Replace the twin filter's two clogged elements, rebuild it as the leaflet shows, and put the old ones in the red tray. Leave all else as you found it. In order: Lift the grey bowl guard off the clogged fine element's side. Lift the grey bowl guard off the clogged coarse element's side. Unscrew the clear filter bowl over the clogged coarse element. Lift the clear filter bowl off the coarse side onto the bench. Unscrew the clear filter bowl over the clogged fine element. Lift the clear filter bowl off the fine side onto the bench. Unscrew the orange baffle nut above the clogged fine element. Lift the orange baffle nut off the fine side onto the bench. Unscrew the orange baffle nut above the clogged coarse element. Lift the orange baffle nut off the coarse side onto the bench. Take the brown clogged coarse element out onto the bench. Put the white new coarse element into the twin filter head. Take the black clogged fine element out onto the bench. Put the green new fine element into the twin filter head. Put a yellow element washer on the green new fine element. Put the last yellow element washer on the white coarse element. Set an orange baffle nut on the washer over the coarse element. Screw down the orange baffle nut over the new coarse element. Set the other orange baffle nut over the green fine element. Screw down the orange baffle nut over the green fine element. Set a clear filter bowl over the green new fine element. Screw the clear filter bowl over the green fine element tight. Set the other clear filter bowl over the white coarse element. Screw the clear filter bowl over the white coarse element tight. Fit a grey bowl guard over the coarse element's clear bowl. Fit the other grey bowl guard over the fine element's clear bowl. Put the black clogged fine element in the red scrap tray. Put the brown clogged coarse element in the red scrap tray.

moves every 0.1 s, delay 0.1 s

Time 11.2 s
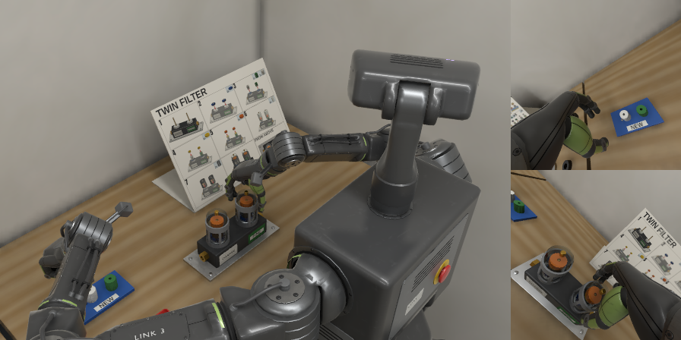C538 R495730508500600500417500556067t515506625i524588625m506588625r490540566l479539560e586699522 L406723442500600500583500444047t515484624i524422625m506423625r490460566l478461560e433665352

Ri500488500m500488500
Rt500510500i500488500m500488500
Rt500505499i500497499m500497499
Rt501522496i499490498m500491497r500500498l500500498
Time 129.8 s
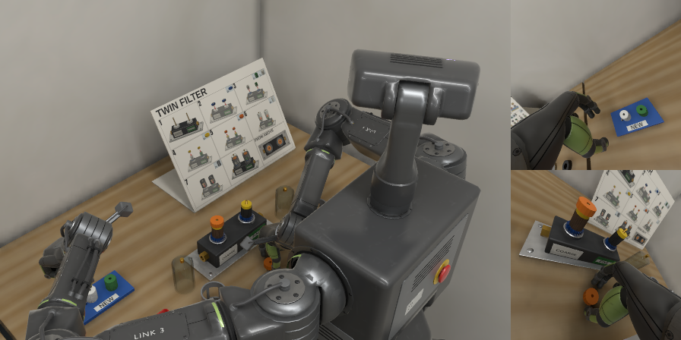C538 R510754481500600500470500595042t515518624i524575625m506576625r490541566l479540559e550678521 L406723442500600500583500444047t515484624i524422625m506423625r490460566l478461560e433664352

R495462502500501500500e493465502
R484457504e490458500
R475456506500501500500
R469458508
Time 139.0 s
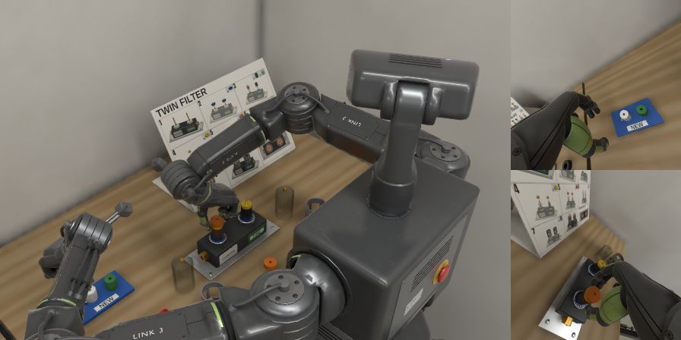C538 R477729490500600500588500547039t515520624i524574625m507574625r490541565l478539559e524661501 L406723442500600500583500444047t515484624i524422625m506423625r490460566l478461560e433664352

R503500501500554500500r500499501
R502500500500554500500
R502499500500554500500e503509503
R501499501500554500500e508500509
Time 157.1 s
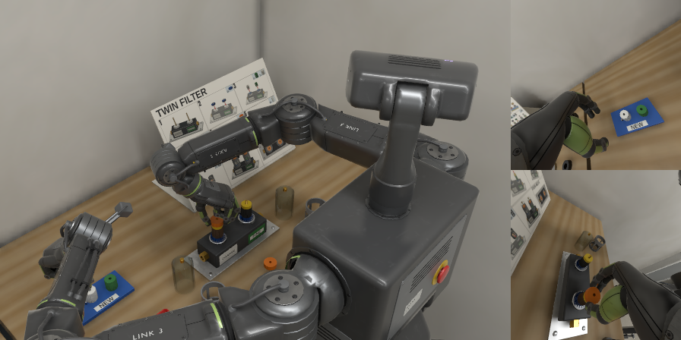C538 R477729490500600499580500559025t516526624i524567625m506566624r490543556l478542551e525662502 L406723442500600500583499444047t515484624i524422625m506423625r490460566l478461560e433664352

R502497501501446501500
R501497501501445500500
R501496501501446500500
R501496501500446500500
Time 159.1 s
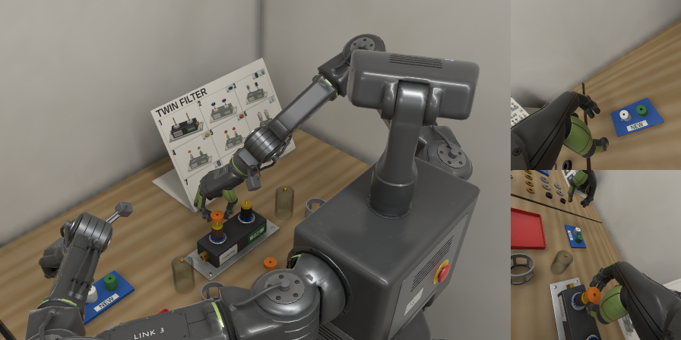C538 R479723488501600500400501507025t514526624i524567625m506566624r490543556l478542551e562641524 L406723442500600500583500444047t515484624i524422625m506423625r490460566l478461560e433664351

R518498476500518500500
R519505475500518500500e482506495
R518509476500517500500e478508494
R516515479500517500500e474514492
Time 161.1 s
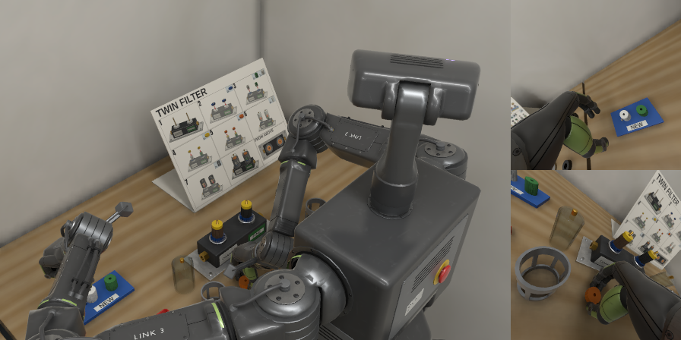C538 R495757466500600500449500586025t514526624i524567625m506566624r490543556l478542551e533676509 L406723442500600500583500444047t515484624i524422625m506423625r490460566l478461560e433664352

R501500500t501505499i500497499m500498499
R502499500t500499500i501501500m500501500
R502498500t500497500i501503500m500503500
Rt500495500i500505500m500504500
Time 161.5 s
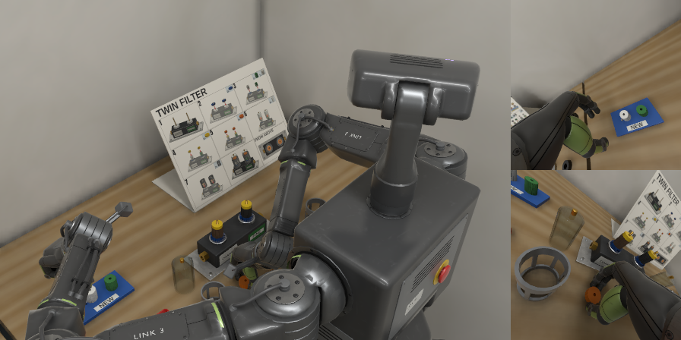C538 R495756466500600500449500586029t514524624i524569625m506568625r490543556l478542551e533676509 L406723442500600500583499444047t515484624i524422625m506423625r490460566l478461560e433664352

R501497500t500493500i499507500m500507500r500498504l500500503
R501497500t501495500i499505500r500499504l500499503
Rr500498507l501498506
Rl500499503
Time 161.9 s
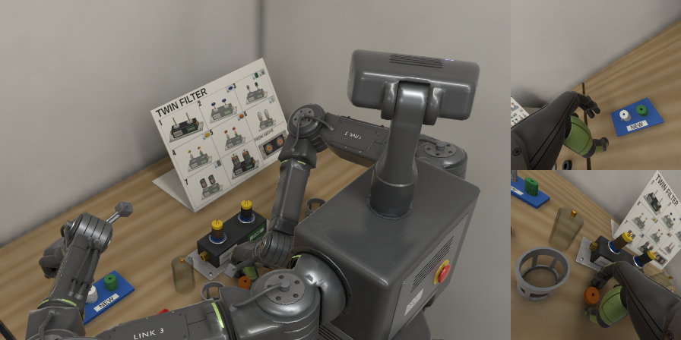C538 R495756466500600500449500586042t515518624i523575625m506575625r490541562l479540556e533675509 L406723442500600500583500444047t515484624i524422625m506423625r490460566l478461560e433664352

Rr500500503l500500503
Rt500500501r500500502l500500502
R501498500r500500502 Lt500504500i500496500m501495500
R501493500
R502487501r500500501l500500501 L504499501
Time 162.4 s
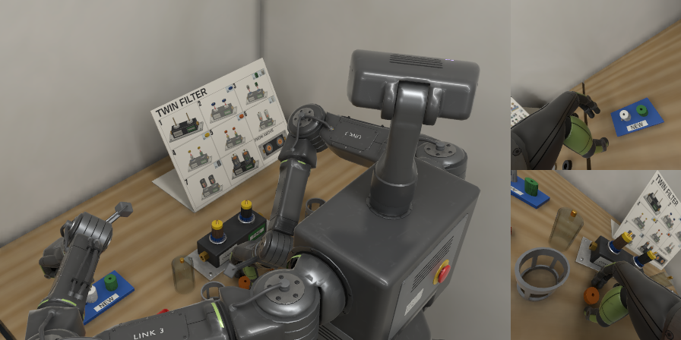C538 R495755466500600500449500586042t515518625i523575625m506575625r490540565l478540558e533675509 L406723442500600500583500444051t515486624i524420625m506420625r490460566l478461560e433664352

R503475503500499500500 L513498508m500499500
R506464507500498500500r500500501 L525498517
R512462518500497500500l501499501 L535498524
R519465528499497500500 L541498527
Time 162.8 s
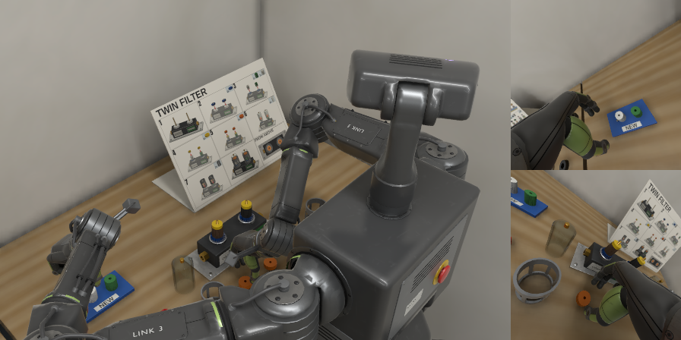C538 R497742470500600501447499585042t515518625i523575625m506575625r490540566l478539559e538665514 L415723448500600500583500444055t515488624i524418625m507418625r490460566l478461560e432665358

R524469535499497500500 L543498529e495502535
R525471537500496500500 L542498529e496500537
R525474538500496500500 L542498528e498500540
R526479539500497500500 L541499527e500501541
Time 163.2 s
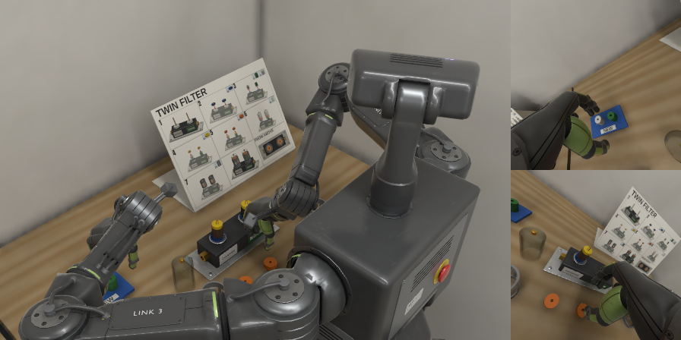C538 R506731484500600500443500582042t515518625i523575625m506575625r490540566l479539560e559653526 L431723459500600500583499444055t515488624i524418625m507418625r490460566l478461560e430665373

R527485541500497500500 L542498528
R528492542500497500500 L542498528
R528495543500497500500 L542499529501500500500
R528497543500497500500e575511497 L541499528
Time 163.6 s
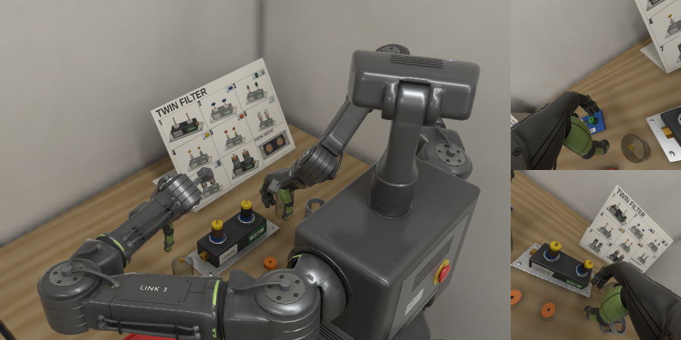C538 R517726502500600499439500579042t515518625i523575625m506575625r490540566l479539560e590649530 L449722471500600500583500444055t515488624i524418625m507418625r490460566l478461560e432667392

R528497543501497500500e573515491 L541499527
R529498543501497500500e567519484 L541499527
R528497543501497500500 L541499527500501500500
R528498543500496500500 L539500526e523503541
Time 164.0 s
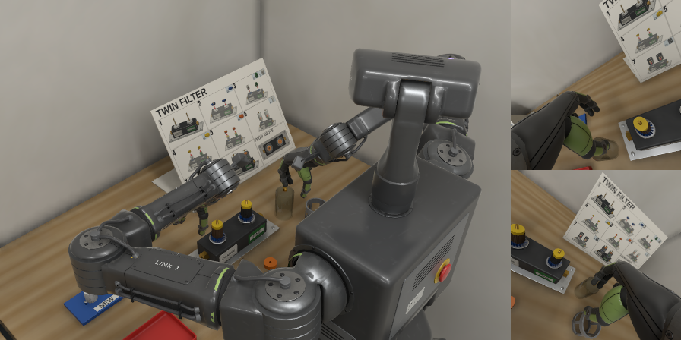C538 R529725520500600500436500577042t515518625i523575625m506575625r490540566l479539560e619656523 L466722483500600500583500444055t515488624i524418625m507418625r490460566l478461560e440669411

R528497543500496500500 L530507519e520505531
R528497542501497500500 L518514511e514508519
R527497541501497500500 L508511504
R526497540501496500500 L502503500
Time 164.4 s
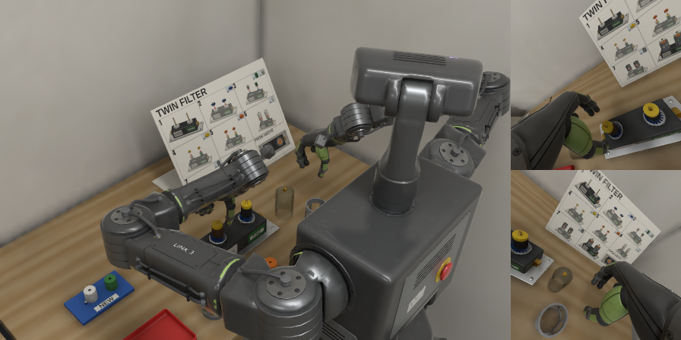C538 R541725539500600500432500573042t515518625i523575625m506575625r490540566l479539560e635661514 L478727491500600500582500443055t515488624i524418625m507418625r490460566l478461560e446671420

R522503533
R516508524500498500500
R509506513
hold
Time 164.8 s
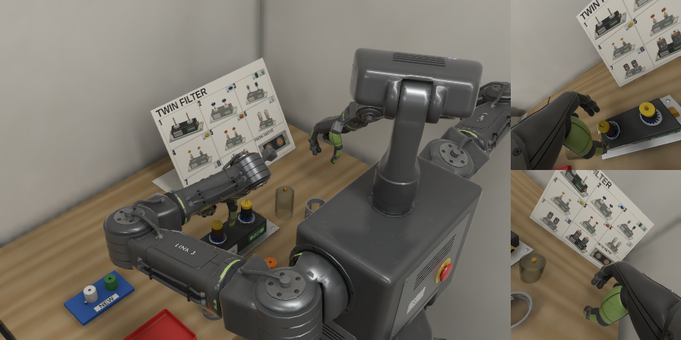C538 R550727553500600499429500570042t515518625i523575625m506575625r490540566l479539560e639663511 L478727491500600500582500443055t515488624i524418625m507418625r490460566l478461560e446671420

hold
hold
hold
hold
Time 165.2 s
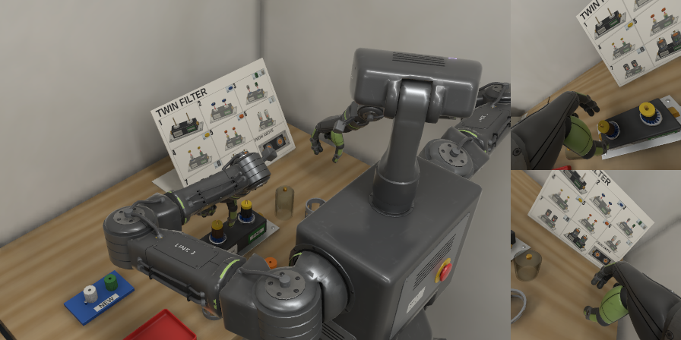C538 R550727553500600500429500570042t515518625i523575625m506575625r490540566l479539560e639663511 L478727491500600500582500443055t515488624i524418625m507418625r490460566l478461560e446671420

R499499497 L499499498
hold
hold
R499498498
hold
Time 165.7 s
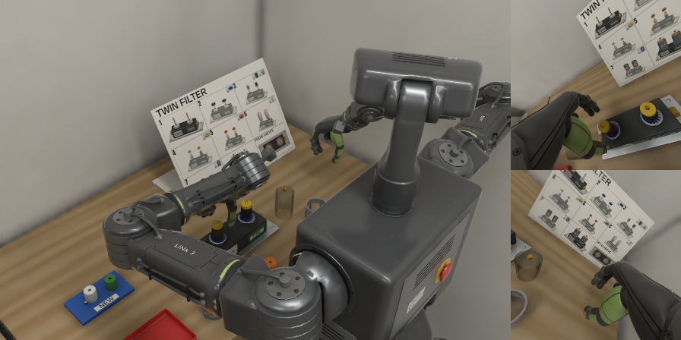C538 R549727553500600500429500570042t515518625i523575625m506575625r490540566l479539560e638663511 L478727491500600500582500443055t515488624i524418625m507418625r490460566l478461560e446671420

Lt500495500i500505500m500505500
L500505499t500488500i500512500m500512500
L499511499t500488500i500512500m500512500
L499516499t500489500i500512500m500512500
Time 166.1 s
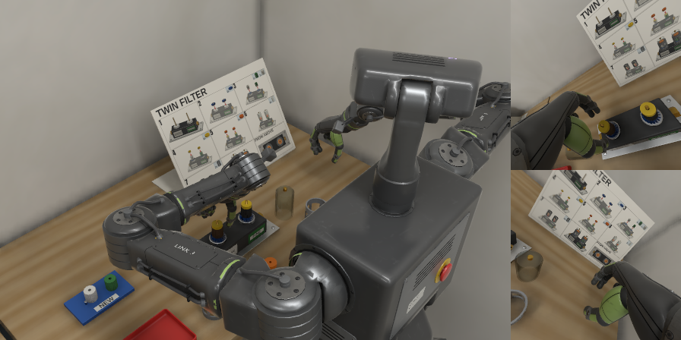C538 R549727553500600500429500570042t515518625i523575625m506575625r490540566l479539560e638663511 L477729491500600500582500443035t515479624i524428625m507428625r490460566l478461560e446673420

L499516499t500491500i500505500m500505500
L500513499t500497500i500505500m500505500
L500507499t500497500
L501503499t500497499m500503499l500500499
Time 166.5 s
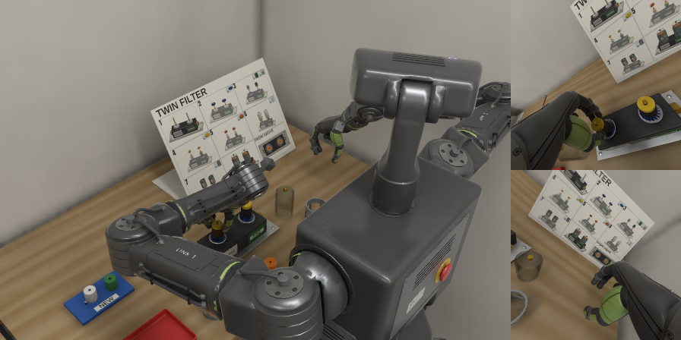C538 R549727553500600500429500570042t515518625i523575625m506575625r490540566l479539560e638663511 L477735491500600500582500443023t515473625i524435625m507435626r490460566l478461560e447676419

Lt501491497i499503499m500504498r500500497l500500497
Lt501488496i499505498m500505497l501500497
L500500498r500500497
Lt501488497i499506498m499506498r500500497l501499498
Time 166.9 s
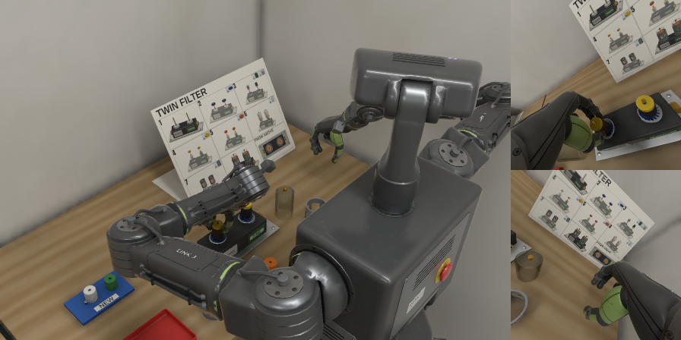C538 R549727553500600500429500570042t515518625i523575625m506575625r490540566l479539560e638663511 L477735491500600500582500443020t515471624i524435625m507435624r490460563l479461557e447676419

Li499506499l501499498
Lr500500497l500500498
Lr500500497l500500498
hold
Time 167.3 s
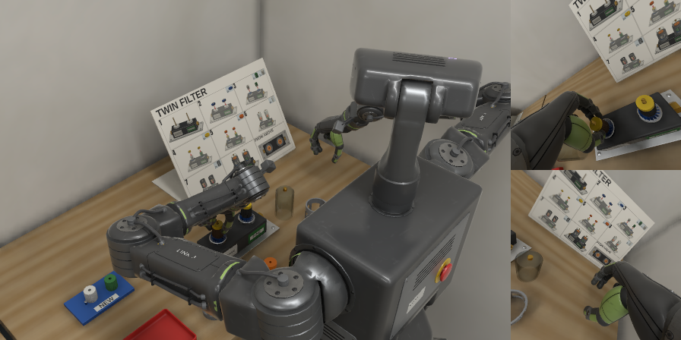C538 R549727553500600500429500570042t515518625i523575625m506575625r490540566l479539560e638663511 L477735491500600500582500443020t515471624i524436625m506436625r491460559l479460554e447676419

Lr500499497l500499498
L500499499
L500496499
L500491499r499499499l500499499
